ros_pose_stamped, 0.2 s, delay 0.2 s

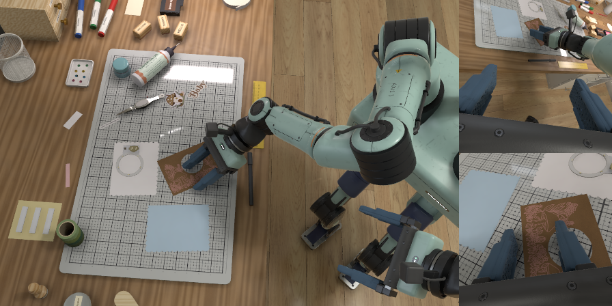R 408 -320 774, 77 -20 -61, -25 -97 0, 50. L 338 39 1011, 17 -81 -56, -84 -41 35, 94. Camera 661 51 1771, -31 -32 -89, -75 66 3
right_pose: {position: {x: 0.4077, y: -0.3196, z: 0.7740}, orientation: {x: 0.890, y: -0.114, z: 0.439, w: 0.056}}
right_gripper: {position: 0.0498}
left_pose: {position: {x: 0.3377, y: 0.0394, z: 1.0107}, orientation: {x: 0.788, y: -0.397, z: 0.293, w: 0.368}}
left_gripper: {position: 0.0940}

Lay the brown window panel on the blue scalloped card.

right_pose: {position: {x: 0.4078, y: -0.3196, z: 0.7740}, orientation: {x: 0.890, y: -0.115, z: 0.439, w: 0.056}}
right_gripper: {position: 0.0452}
